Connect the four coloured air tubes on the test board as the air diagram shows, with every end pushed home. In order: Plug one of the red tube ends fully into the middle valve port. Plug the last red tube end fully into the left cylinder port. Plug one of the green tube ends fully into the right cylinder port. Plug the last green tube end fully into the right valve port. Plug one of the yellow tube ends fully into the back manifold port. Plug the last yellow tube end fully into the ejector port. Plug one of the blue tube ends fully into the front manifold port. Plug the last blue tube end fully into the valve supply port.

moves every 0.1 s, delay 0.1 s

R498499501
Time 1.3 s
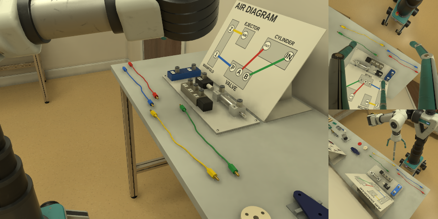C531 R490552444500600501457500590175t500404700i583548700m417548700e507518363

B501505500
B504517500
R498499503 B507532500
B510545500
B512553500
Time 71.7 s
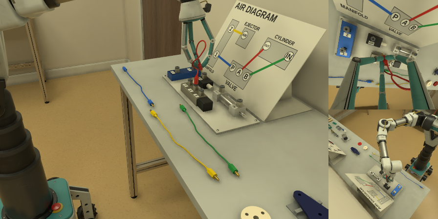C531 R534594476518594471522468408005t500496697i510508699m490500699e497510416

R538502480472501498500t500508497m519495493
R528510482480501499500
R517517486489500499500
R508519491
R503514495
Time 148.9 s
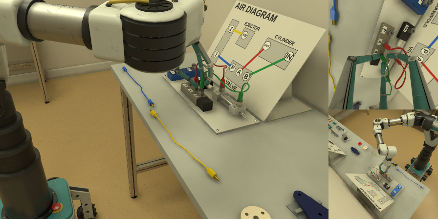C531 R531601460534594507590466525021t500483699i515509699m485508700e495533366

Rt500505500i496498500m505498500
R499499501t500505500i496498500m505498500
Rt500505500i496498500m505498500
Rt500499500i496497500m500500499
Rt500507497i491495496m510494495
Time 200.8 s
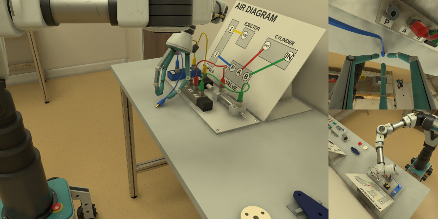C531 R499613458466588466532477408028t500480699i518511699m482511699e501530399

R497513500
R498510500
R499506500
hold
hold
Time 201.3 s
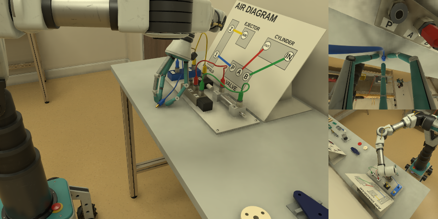C531 R498617458465587465532476408028t500480699i518511699m482511699e501532400

hold
Rt500504500i496497500m503498500
hold
Rt500504500i496497500m503498500
R498499500t500504500i496498500m503498500
R498498500i496498500m503498500
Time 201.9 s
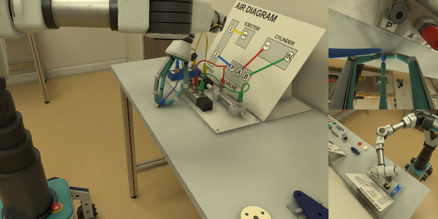C531 R499618458466587465532476408019t500484699i514508699m486509699e501532400

R498496500t500504500i496498500m503498500
R498493500t500504500i496498500m503498500
R499489501t500502499i497498498m503498499
R499485501t500506497i490493495m509495496
R499481500t500511496i485489493m514492494
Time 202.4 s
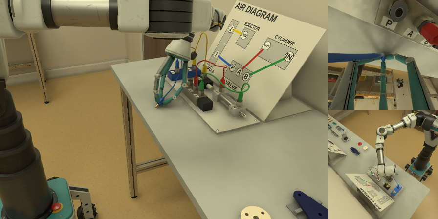C531 R498616458466587465532476408012t500488699i510507700m489507699e501531399

R499483500t500508497i490492496m508496497
R499488500
Rm508496497
Ri490492496
Rt500508498i490491496m509496497
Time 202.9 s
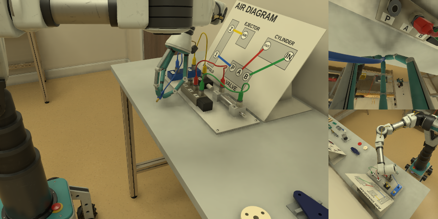C531 R498611458466587465532476408009t500489698i509506699m490505698e501529399

Rt500508497i489491495
R498496501t500511496i486489493m512494495
R499483503505497498500t500517493i479485489m519489491
R500469505512494496500t500518493i477484488m521488490
R504461508520490493500t500518493i477483488m521488490
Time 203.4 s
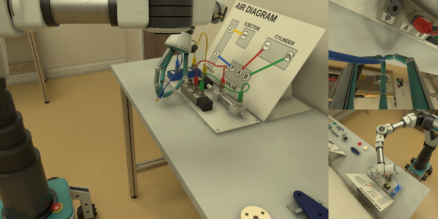C531 R499609458467588467534478408008t500490698i509506698m491505698e501527396

R509461511525487490500t500519492i475482487m523487489
R515467514527484488500t500521491i473481485m525486488
R521473515527483486500e493488457
R526478516527483485500m524486488
R530481516527483484500t500520492i473480485
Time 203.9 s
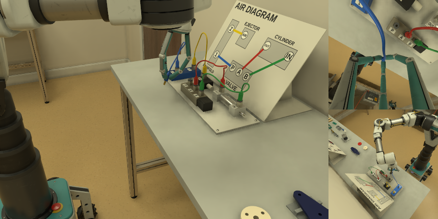C531 R504597464483598492548501412007t500490697i509506698m492505698e499521383

R532484516526483483500
R533488516525484482500
R530498516521486483500
R524508516516490486500
R515516513510494491500
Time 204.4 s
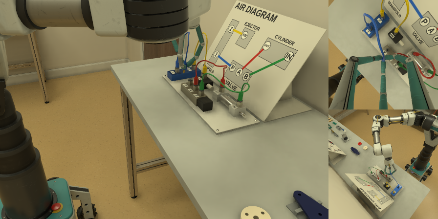C531 R519592473504597525569516429007t500490697i509505698m492505697e496523368

R507519510
R502514505
hold
R498502501
hold
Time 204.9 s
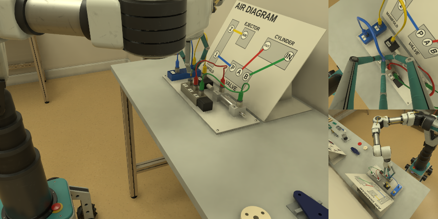C531 R524598478510594534574516435007t500490697i509505698m492505697e495527366

hold
hold
R498500502493500499500i474479485
R498501504488499498500
R497502505489499498500
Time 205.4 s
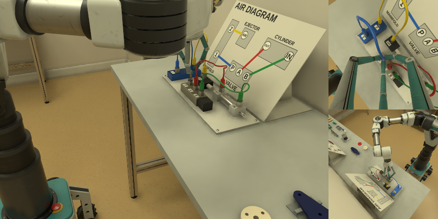C531 R524598477510595529574512434007t500490697i509505698m492505697e496526369

R497503503493500498500
R498504501
R499506500
R499508500
R499508501
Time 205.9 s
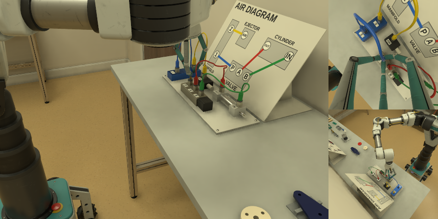C531 R523600478512597523574507433007t500490697i509505698m492505697e497525373

R498506501
Rt501520492i472480485m522486489
hold
hold
R499500499503500501500
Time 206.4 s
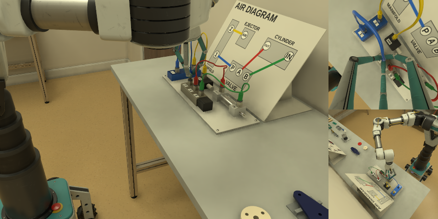C531 R523602478512596523574507433007t500490697i510504698m492505697e497526373

R499499497507500501500
R499500496
R499501497
R499504499
R498506500t501521492m521485490
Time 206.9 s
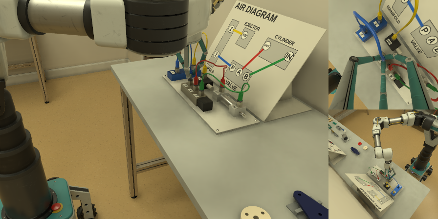C531 R523602477511595529574512434007t500489697i510504698m493505697e496528369

hold
hold
hold
R499501501498500501500t501520492i471481484m520486490e501498503
R500498501497500502500e502496507
R500499502
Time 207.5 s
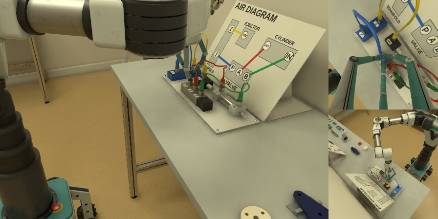C531 R523602477511595530574512434007t500489697i510504698m493505697e496528369

R500501501t501521492m520485490
R499504501499500501500t501521492
R499506501t501521492
R499507501t501521492m520486490
Rt501521492m519486491
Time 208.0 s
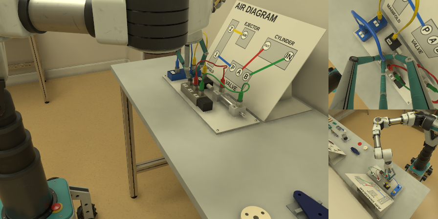C531 R524602477509596527574512434007t500489697i510504698m492504697e497527371

Rt501521492i471481484
Rt501521492
Rt501521492
Rt501521492
Rt501521492
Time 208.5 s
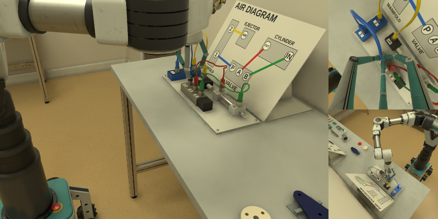C531 R524603478509596527574512434007t500489697i509504698m492504697e497528371

R498501501t501521492
R498497501t501521492
R497494501t502521492i470481484m518486491
R497490500t502521492
R497489500t502522491
R498489500t502522491i471480483
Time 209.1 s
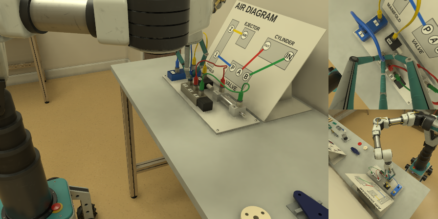C531 R523603477509596527574512433007t500489698i509505698m491504698e497527371

Rt502522491m520486490
Rt501522491
Rt501522491m521487490
R498498501t501522491i473478484m521488490
Rt501521492
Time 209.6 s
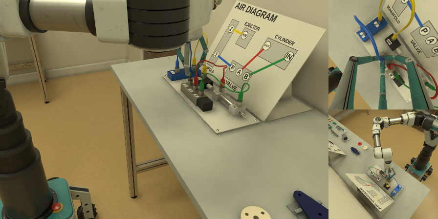C531 R523600477509596527574512434007t500489698i507505698m490503698e497526371

Rt501521492i474478484
Rt501522491m522489490
R499501501t501522491
Rt501522491i474477484
Rt501521492
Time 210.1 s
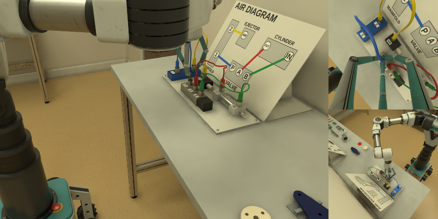C531 R523600477509596527574512433007t500489697i507505698m490503698e497526371

hold
hold
R499505501501500502500t501522491i475477484m522490490
R500509501502500505500t501522491
R501512501
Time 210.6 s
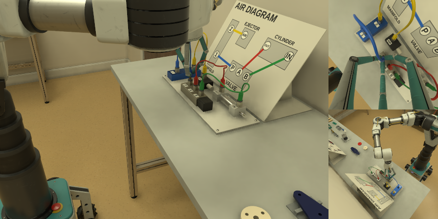C531 R523601478507596528574514434007t500489698i508505698m491504698e497527371

R500511501t501521492i476478485m521490491
R499512502
R498513501
hold
Rt501521492i473479485m519489492
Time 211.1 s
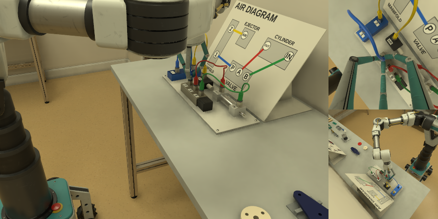C531 R524604478505596529573516434007t500489698i510503698m492505697e497529371

Ri471486486m524486488
hold
hold
R499505502
R499501502
R498497502
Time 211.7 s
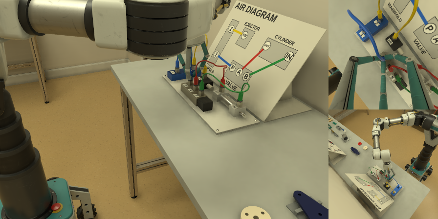C531 R523604478505596529573516434007t500489697i509504698m492505697e497529371

R498495502i472483486
R498494502
hold
hold
hold
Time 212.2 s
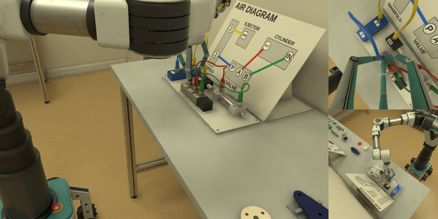C531 R523603478504596528573516434007t500490698i509505698m492505697e497529371

Rt500510497i486490494m513492495
Rt500499500i500499500m500499500
Ri501500500m499500500
Rt500499499i501500499m499500499
Rt500498500i501501499m500500499
R499499500t500497500i502501500m500500499
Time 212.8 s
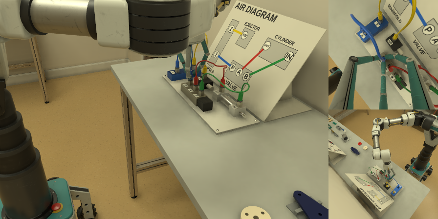C531 R523602478505596529573516434012t500488697i511506699m489507698e497529371

Rt500494501i506503500m496502500
Rt500494501i506503501m493503501
Ri504503501m494502502
Rt500498501
R499493500t500498501i501501500
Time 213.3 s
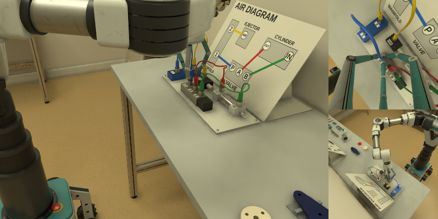C531 R523602478505596529573516434026t500481699i517510699m483510699e497529371

R499481501
R499465502
R497451502e500479502
R491444498497500501500e499473502
R481442493494499501500
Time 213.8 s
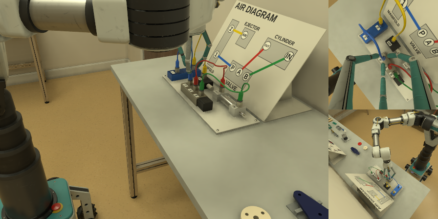C531 R523591478505596529573516434029t500479699i518511699m482510699e497523371

R468447486490499502500
R456454481486500502500
R452461478484500502500
R452466477484500502500
R456472478485500502500e497477506
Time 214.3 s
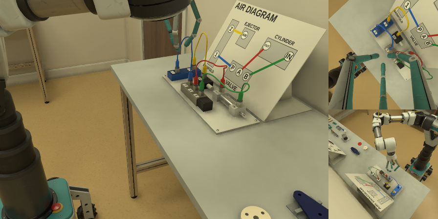C531 R511574472503599516573509432029t500479699i518511699m482510699e496513373

R462476480487500503500e497481506
R472483485490500502500e497484505
R484489491e498491503
Re499496499
hold
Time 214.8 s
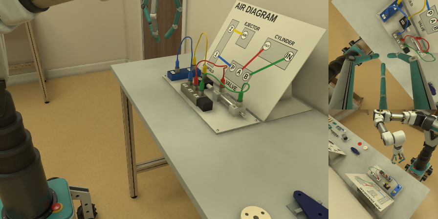C531 R497565463500600500573500432029t500479699i518511699m482510699e495504375

hold
hold
hold
hold
R498499501
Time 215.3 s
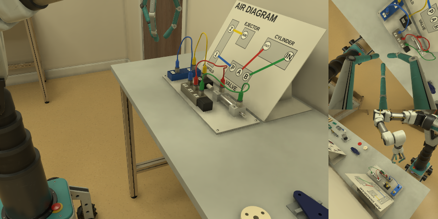C531 R497565463500600499573500432029t500479699i518511699m482510699e495504375

hold
hold
hold
hold
hold
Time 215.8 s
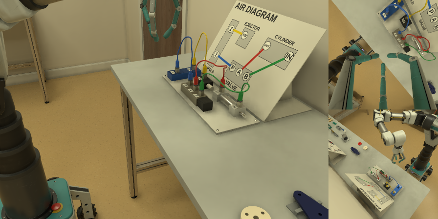C531 R497565463500600499573500432029t500479699i518511699m482510699e495504376

hold
